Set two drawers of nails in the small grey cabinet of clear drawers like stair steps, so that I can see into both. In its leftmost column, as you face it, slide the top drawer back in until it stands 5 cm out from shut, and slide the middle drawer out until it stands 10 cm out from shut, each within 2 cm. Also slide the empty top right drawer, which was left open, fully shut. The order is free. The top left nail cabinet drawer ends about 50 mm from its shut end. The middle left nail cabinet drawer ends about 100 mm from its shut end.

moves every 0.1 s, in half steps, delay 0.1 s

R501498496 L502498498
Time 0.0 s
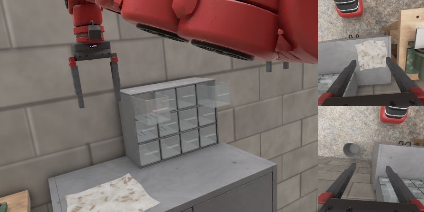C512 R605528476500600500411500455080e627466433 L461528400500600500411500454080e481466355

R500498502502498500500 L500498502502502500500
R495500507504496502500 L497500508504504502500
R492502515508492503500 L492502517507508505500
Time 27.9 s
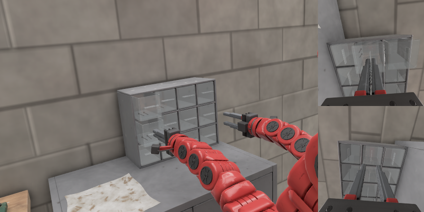C512 R559572489454501589500600499027e597587381 L489573467454501589499400501003e538586361

L514496472
L514494474
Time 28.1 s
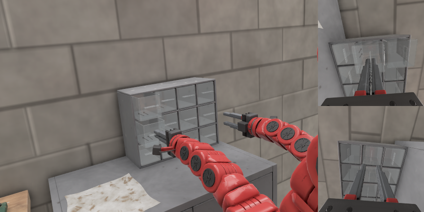C512 R559572489454501589500600499027e597587381 L490573464454501589499400501003e539587359

L512494473
L509494475
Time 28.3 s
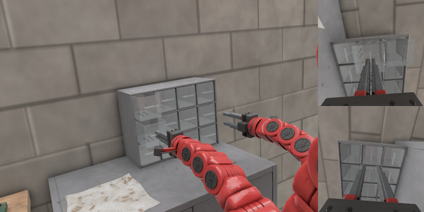C512 R559572489454501589500600499027e597587381 L491573463454501589499400501003e540588357

L509496477
L507494479
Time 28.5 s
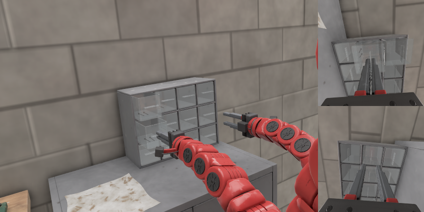C512 R559572489454501589500600499027e597587381 L492573461454501589499400501003e540588356

L506494483
L504494486
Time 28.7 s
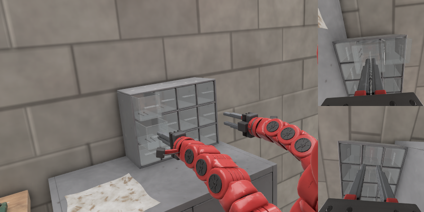C512 R559572489454500589500600499027e597587381 L493573460454501589499400501003e541589354

hold
hold
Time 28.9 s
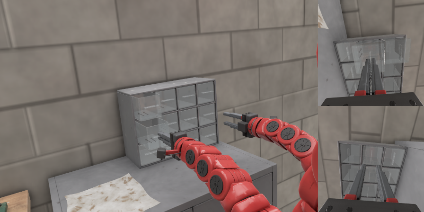C512 R559572489454501589500600499027e597587381 L493573458454501589499400501003e541589353

hold
L499494496502500500529
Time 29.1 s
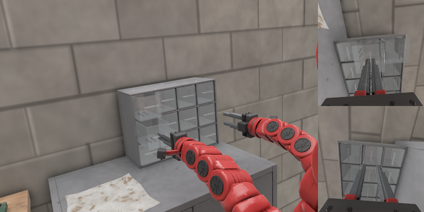C512 R559572489454501589500600499027e597587381 L494573458454501589499400501003e541589353

hold
hold
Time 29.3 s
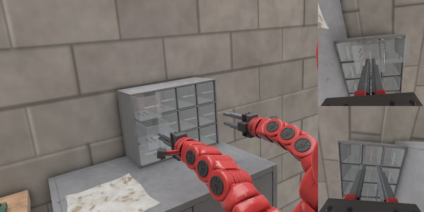C512 R559572489454501589500600499027e597587381 L494573458454501589499400501003e541589353

hold
hold
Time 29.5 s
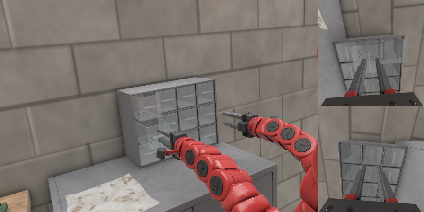C512 R559572489454500589500600499027e597587381 L493572458454500589499400500031e541589353

L503500494
L507498489500500500504
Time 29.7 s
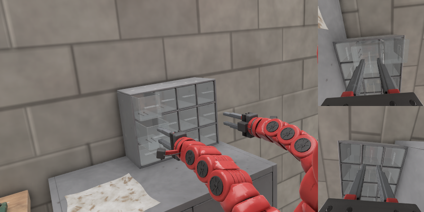C512 R559572489454500589500600499027e597587381 L493572458454500589499400500032e541589353

L511498479
L514500474500500500503
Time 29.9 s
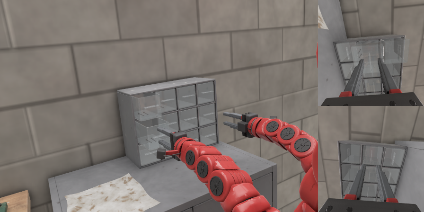C512 R559572489454501589500600499027e597587381 L493572458454500589499400500036e541589352

L517500466
L519498460500500500503
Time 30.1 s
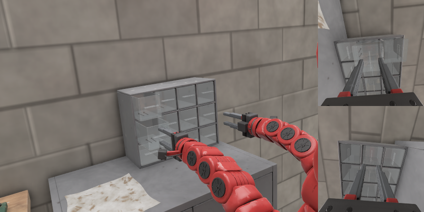C512 R559572489454501589500600499027e597587381 L494572456454500589499400500039e542590351

L524494455
L524494453500500500503
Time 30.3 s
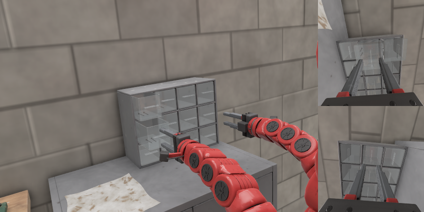C512 R559572489454501589500600499027e597587381 L496573453455501589499400501042e543591348

L526498453500500500500
L524498455
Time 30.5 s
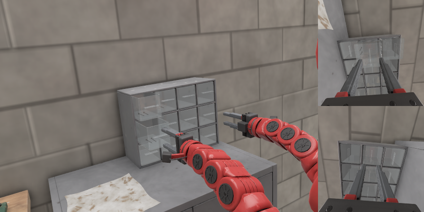C512 R559572489454500589500600499027e597587381 L498572449455501589499400500045e544592345

L522494456
L521496460502500500503
